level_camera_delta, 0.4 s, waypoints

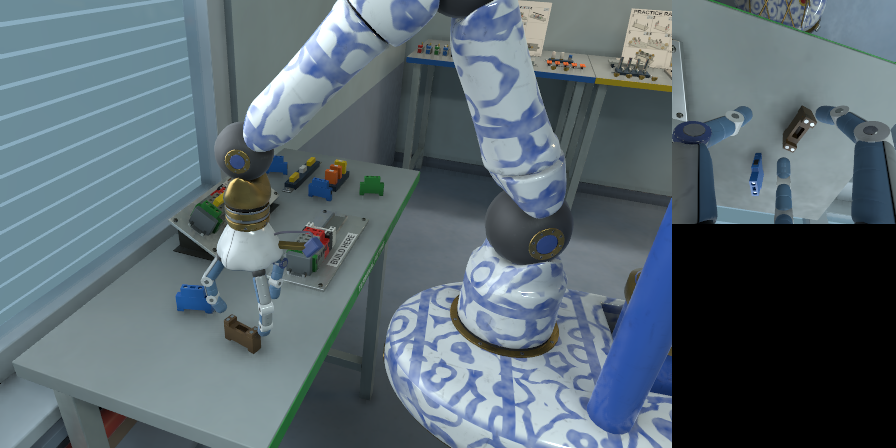R -108 494 606, 0 100 0, -56 0 -83, 81, tips 0 -48 147, 42 24 147, -42 24 147. Base. Camera 551, 2 49 87, 100 -4 0

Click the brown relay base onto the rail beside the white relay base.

R500517500500500500499t500500500i500500500m500500500 B500500500
